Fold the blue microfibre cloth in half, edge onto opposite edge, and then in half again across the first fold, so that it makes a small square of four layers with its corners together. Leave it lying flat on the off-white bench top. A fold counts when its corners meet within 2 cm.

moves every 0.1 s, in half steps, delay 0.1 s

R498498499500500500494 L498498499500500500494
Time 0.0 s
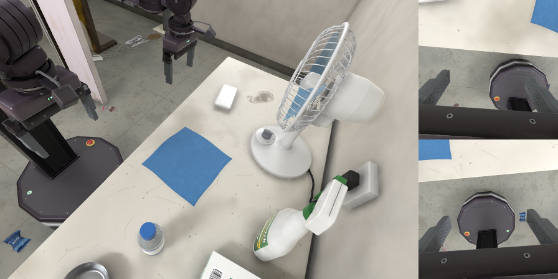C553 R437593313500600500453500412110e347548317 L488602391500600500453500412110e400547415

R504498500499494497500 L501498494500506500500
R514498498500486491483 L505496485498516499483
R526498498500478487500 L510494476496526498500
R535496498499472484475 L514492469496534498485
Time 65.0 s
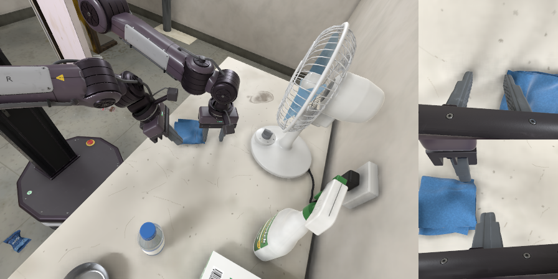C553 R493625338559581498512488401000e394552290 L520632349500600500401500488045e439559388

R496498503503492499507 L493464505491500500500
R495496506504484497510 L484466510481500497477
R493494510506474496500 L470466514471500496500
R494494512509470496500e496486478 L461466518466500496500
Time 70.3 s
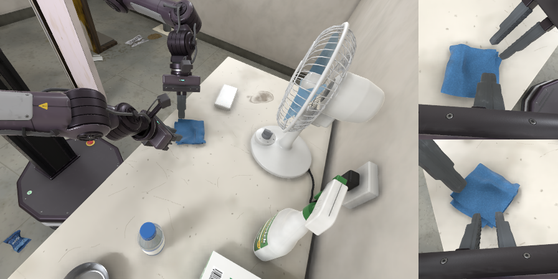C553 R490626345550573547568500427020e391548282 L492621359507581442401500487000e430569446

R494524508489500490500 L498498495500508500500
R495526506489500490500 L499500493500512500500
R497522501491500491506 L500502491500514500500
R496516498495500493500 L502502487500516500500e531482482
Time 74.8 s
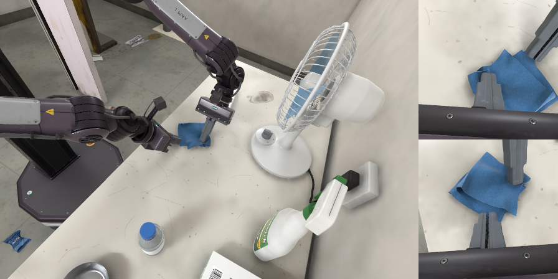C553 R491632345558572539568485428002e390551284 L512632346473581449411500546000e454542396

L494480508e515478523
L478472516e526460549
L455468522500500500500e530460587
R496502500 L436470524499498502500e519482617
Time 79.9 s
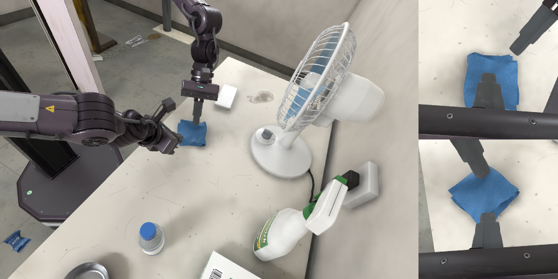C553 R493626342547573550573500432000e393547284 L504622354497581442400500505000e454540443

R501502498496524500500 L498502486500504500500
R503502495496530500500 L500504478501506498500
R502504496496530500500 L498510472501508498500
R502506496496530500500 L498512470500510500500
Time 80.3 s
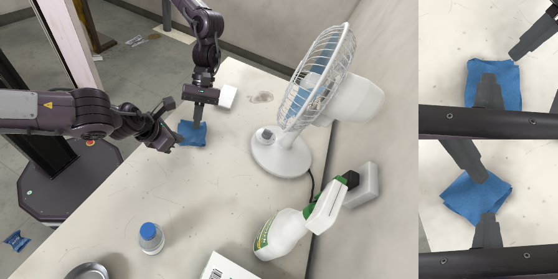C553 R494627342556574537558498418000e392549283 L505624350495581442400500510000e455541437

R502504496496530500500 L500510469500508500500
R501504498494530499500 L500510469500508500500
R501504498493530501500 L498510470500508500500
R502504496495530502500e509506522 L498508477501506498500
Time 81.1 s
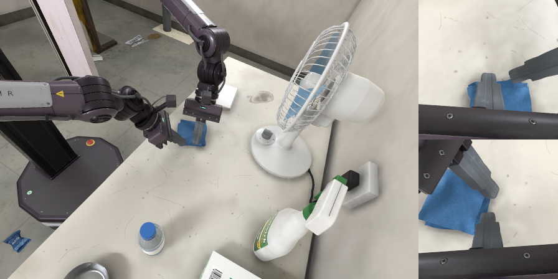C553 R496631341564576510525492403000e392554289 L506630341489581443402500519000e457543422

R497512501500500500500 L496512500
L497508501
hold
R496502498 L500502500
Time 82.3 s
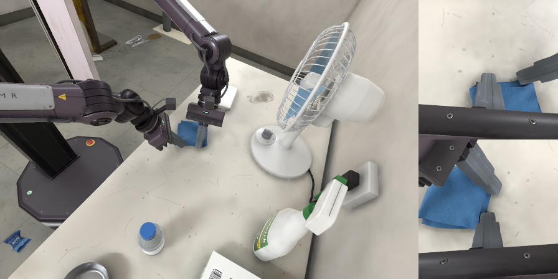C553 R496632341564576510524492403000e392554290 L508632340489581443402500519000e457543416

hold
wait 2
L497496501
L497492501
L497484501
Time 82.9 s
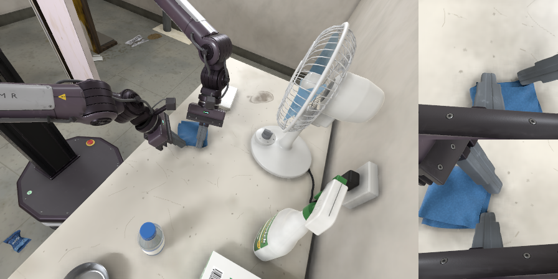C553 R496632341564576510524492403000e392554290 L508632340489581443402500519000e457542416

L496476503
L494466512500496500500
L491458522500492500500e502484553
L485454537500490500500
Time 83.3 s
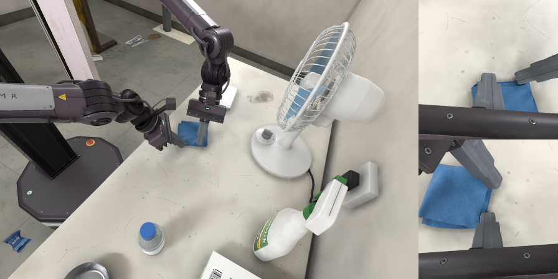C553 R496632341564576510525492403000e392554290 L508626341491581443401500517000e458540425

L480454544500488500500
L477464540499488502500
L479474532499490502500
L488486519500496500500
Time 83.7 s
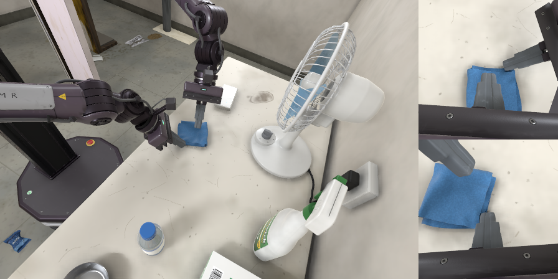C553 R496632341564576510524492403000e392554290 L504617351496581442400500507000e455538442

hold
hold
L496498498
hold
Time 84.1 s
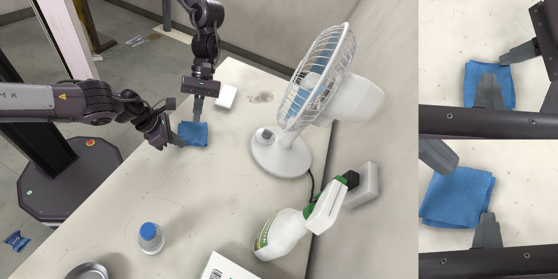C553 R496632341564576510525492403000e392554290 L504617352496581442400500507000e455538443

R496498498 L497494505500500500517
R497492496 L496490516
R498482495 L494480526500500500540
R497470492 L493472537500500500540
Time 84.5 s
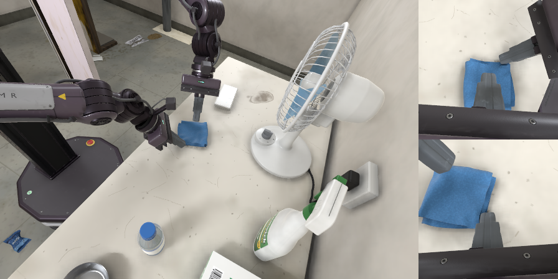C553 R496632340564576510525492403000e392554289 L504615354496581442400500507000e454536446

R489456490500500500540 L492468546500500500540
R479438485500500500540e494480463 L491466549500500500540
R468432479500500500540e486476452 L491466549500500500540
R456436471500500500540 L492464550500500500540
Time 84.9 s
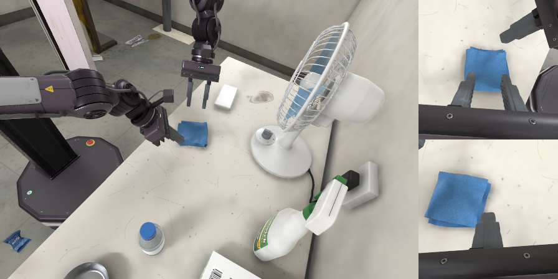C553 R493620338564576510525492403000e389550280 L503609365496581442400500507051e450532455

R448442469500500500540 L491464549500500500540
R445448467500500500540 L490468546500500500538
R452458471500500500540 L493474539
R463470476502500501540 L495478531
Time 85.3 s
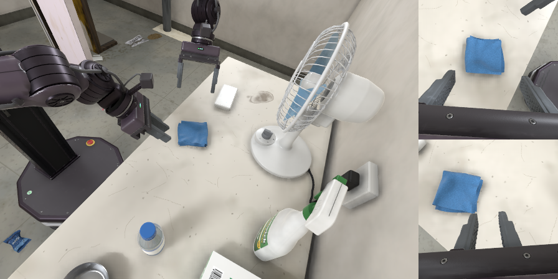C553 R482608331564576510524492403044e381547269 L501602375496581442400500506108e446528463

R474482485502500501540 L497486519
R488492494500500500540 L496494507
R496498500500500500530
hold
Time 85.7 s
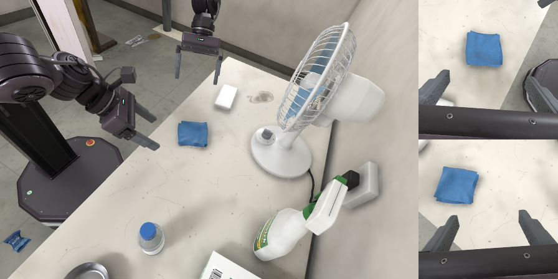C553 R478605329564576510524492403101e378547267 L501599379496581442400500506110e445527465

hold
hold
hold
hold
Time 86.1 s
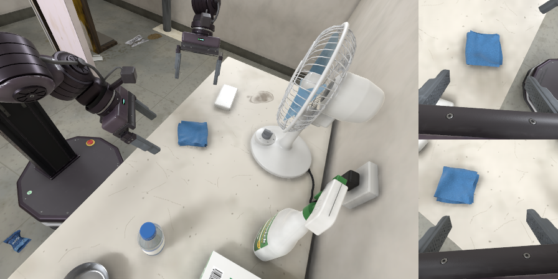C553 R478605329564576510524492403110e378547267 L501599379496581442400500506110e445527465

hold
hold
hold
hold
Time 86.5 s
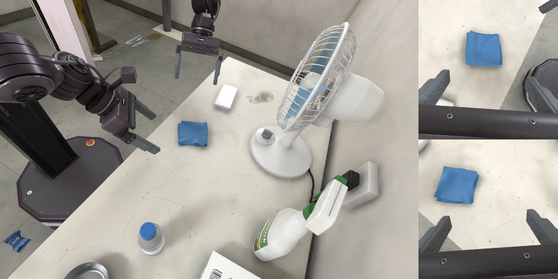C553 R478605329564576510524492403110e378547267 L501599379496581442400500506110e445527465

done
